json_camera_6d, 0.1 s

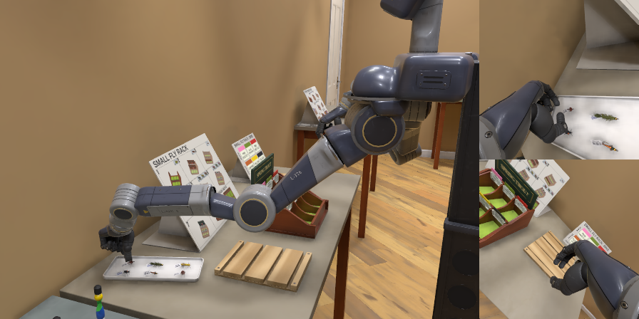R 357 -76 1641, 0 97 26, -99 -3 11, 24, tips 15 27 124, 24 66 125, 7 66 125, -10 40 66, -21 39 59. L -311 267 1109, -1 96 29, 54 25 -81, 6, tips 18 -32 106, 18 -62 108, 6 -43 75, -10 -40 66, -21 -39 59. Base. Camera 576, 0 -96 -26
{"right": {"position": [0.357, -0.076, 1.641], "rotation": [-0.112, 0.258, -0.960, -0.994, -0.028, 0.109], "gripper": 0.024, "thumb": [0.015, 0.027, 0.124], "index": [0.024, 0.066, 0.125], "middle": [0.007, 0.066, 0.125], "ring": [-0.010, 0.040, 0.066], "little": [-0.021, 0.039, 0.059]}, "left": {"position": [-0.311, 0.267, 1.109], "rotation": [0.843, -0.146, 0.518, 0.538, 0.249, -0.806], "gripper": 0.006, "thumb": [0.018, -0.032, 0.106], "index": [0.018, -0.062, 0.108], "middle": [0.006, -0.043, 0.075], "ring": [-0.010, -0.040, 0.066], "little": [-0.021, -0.039, 0.059]}, "base": [0.000, 0.000, 0.000]}

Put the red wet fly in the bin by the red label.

{"right": {"position": [0.357, -0.076, 1.641], "rotation": [-0.112, 0.257, -0.960, -0.994, -0.028, 0.109], "gripper": 0.024, "thumb": [0.015, 0.027, 0.124], "index": [0.024, 0.066, 0.125], "middle": [0.007, 0.066, 0.125], "ring": [-0.010, 0.040, 0.066], "little": [-0.021, 0.039, 0.059]}, "left": {"position": [-0.306, 0.270, 1.113], "rotation": [0.843, -0.148, 0.517, 0.538, 0.266, -0.800], "gripper": 0.006, "thumb": [0.018, -0.032, 0.106], "index": [0.018, -0.063, 0.108], "middle": [0.006, -0.043, 0.075], "ring": [-0.010, -0.040, 0.066], "little": [-0.021, -0.040, 0.059]}, "base": [0.000, 0.000, 0.000]}
